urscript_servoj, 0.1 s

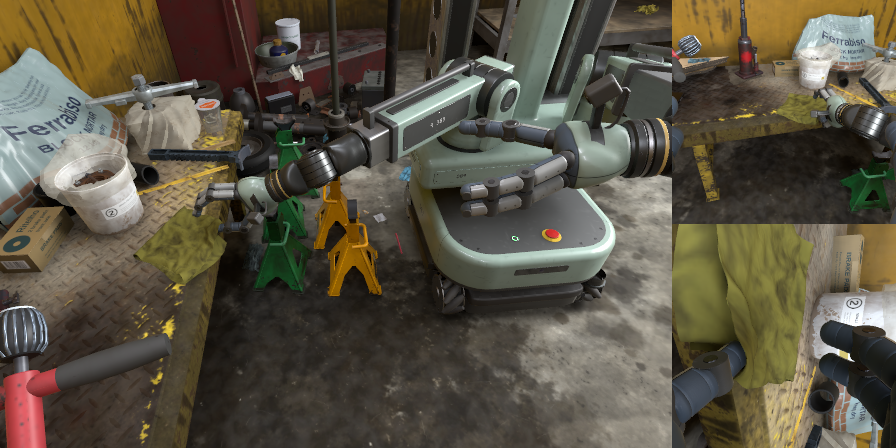R joints 58 87 32 -53 -37 61, 289 -775 489, 0 -91 -41, 0 -41 91, 45, tips 0 -31 145, 12 31 147, -12 30 146. L joints -29 106 244 76 -81 19, 540 -370 759, -27 -95 -18, -96 28 0, 126, tips 0 75 145, 12 -74 147, -12 -74 147. Torso joints 106. Camera 916 -546 1024, -73 3 -68, 8 100 -4
servoj([1.0105, 1.5142, 0.032, -0.9274, -0.6522, 1.0645]) # right
rq_move(165) # right
set_thumb([0.000, -0.031, 0.145]) # right
set_index([0.012, 0.031, 0.147]) # right
set_middle([-0.012, 0.030, 0.146]) # right
servoj([-0.5053, 1.8569, 0.244, 1.3351, -1.4100, 0.3245]) # left
rq_move(0) # left
set_thumb([0.000, 0.075, 0.145]) # left
set_index([0.012, -0.074, 0.147]) # left
set_middle([-0.012, -0.074, 0.147]) # left
set_torso([0.106])

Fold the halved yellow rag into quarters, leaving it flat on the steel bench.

servoj([1.0183, 1.5112, 0.035, -0.9261, -0.6436, 1.0618]) # right
rq_move(164) # right
set_thumb([0.000, -0.032, 0.145]) # right
set_index([0.012, 0.031, 0.146]) # right
set_middle([-0.012, 0.031, 0.147]) # right
